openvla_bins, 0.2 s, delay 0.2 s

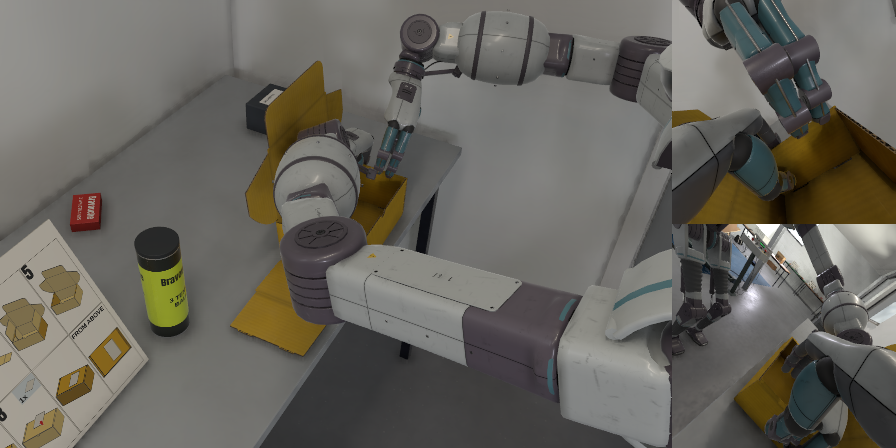R 115 -140 1514, -24 79 57, -22 53 -82, 80, tips 22 6 153, 29 106 154, 6 107 154. L 40 -106 1593, -2 56 83, -40 76 -52, 5, tips 23 -37 153, 29 -62 153, 7 -63 154. Base. Camera 1810, 4 -76 -65

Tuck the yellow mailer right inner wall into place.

127 128 127 124 137 130 143 128 130 128 128 126 128 128 126 128 128 128 128 128 128 128 0 128 128 128 128 128 128 128 128 128 128 128 128
